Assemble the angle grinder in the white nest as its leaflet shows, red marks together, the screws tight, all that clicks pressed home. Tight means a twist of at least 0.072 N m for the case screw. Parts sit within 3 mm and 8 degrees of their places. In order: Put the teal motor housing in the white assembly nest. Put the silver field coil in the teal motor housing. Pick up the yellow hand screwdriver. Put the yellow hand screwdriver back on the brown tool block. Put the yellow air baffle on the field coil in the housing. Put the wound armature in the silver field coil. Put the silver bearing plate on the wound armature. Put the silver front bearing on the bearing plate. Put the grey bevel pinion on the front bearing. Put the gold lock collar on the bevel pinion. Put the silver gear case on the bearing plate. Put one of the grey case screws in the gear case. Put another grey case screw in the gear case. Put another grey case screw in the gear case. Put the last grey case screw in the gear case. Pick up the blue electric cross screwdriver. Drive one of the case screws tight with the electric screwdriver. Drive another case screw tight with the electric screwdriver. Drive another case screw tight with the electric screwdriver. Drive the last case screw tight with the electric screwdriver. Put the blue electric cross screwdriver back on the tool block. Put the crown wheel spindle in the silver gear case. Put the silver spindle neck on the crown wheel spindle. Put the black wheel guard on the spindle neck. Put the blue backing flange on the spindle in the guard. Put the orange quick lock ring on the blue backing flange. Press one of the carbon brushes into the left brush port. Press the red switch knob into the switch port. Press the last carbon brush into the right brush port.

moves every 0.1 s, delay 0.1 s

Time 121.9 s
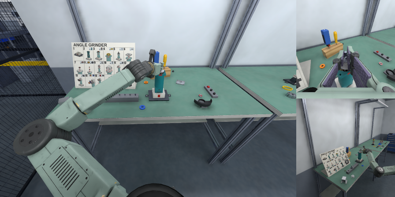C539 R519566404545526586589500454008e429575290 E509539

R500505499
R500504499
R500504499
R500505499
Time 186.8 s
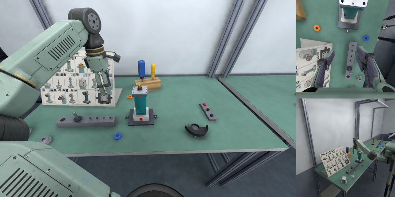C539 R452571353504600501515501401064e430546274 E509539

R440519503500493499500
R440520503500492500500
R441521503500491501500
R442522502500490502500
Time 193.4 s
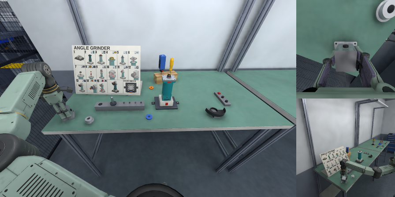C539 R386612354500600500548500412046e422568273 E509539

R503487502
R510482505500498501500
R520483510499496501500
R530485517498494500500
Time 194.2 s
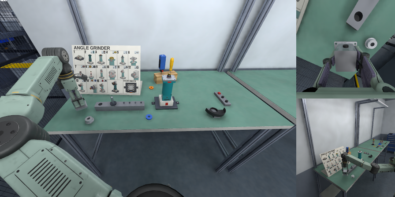C539 R406600366500600497560498420046e427561281 E509539

R548472526500490498500
R549471524500489498500
R550469524501489497500
R550468523501489497500
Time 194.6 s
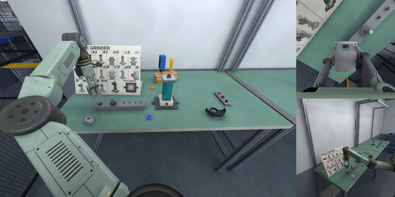C539 R427587377503600498572496431046e435555292 E509539

R550469521501489497500
R551469519501488497500
R552469517502488497500
R551470515502488497500
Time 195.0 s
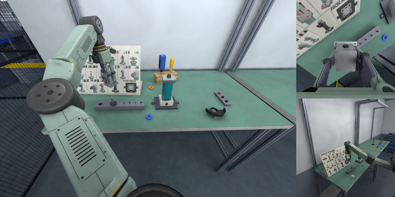C539 R449574386508600500583494444046e446548302 E509539

R553470513501488497500
R553472510501488497500
R556472508501487498500
R556475505500487499500
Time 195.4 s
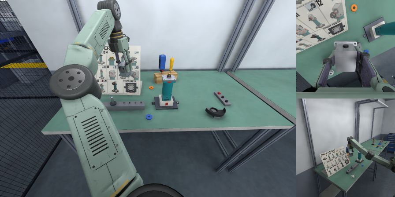C539 R472562392512599504591491460046e457542309 E509539

R559477502499487499500
R558481498499487500500
R558484495499487501500
R560489491498487502500
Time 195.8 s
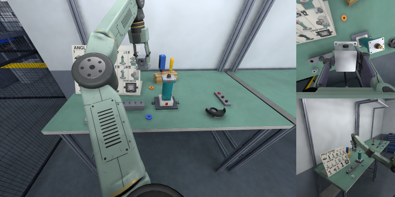C539 R498553393511599505597490480046e470537313 E509539

R560495488497487503500
R555500486497488505500
R549505485497490505500
R536510488498492504500
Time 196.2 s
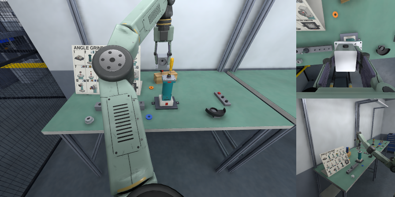C539 R523551388504600502600496498046e482533316 E509539

R519516493498496502500
R507514497
R500507499500500500500
hold
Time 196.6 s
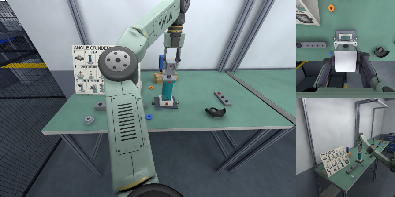C539 R531557385501600500600499504046e484534317 E509539

hold
hold
R500499501
R501500501499499500500
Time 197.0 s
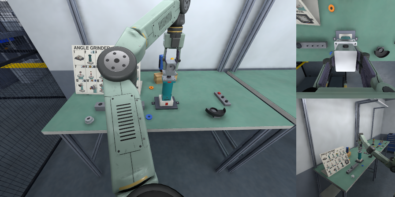C539 R530557385501600500600499504046e484534317 E509539

R502501501
hold
R500501500
R499502499
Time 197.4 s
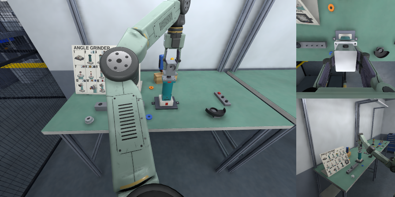C539 R531558386501600499600500505046e485534318 E509539

R500504499
R500505500
R500505500
R500505500
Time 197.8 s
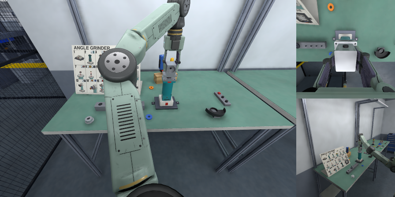C539 R531560386501600499600500505046e483535318 E509539

R500504500
R499504500
R499505500
R500505500
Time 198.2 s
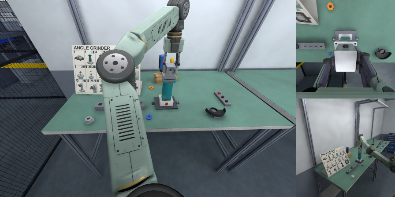C539 R531563386500600499600500505046e482536318 E509539

R501504500
hold
R500499501
R500498501
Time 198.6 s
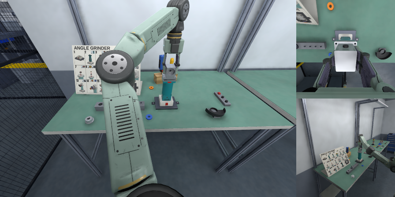C539 R531563386500600499600500505046e482536318 E509539

hold
hold
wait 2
R501498499
R502499498
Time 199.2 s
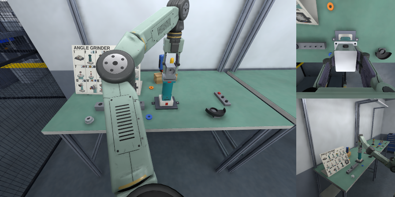C539 R531563386501600499600500505046e482536318 E509539

hold
R500501499
R500501500
R499502500
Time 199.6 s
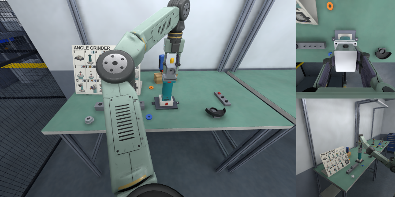C539 R531563385500600500600500505046e482536318 E509539

hold
R499501500
hold
R500501499
hold
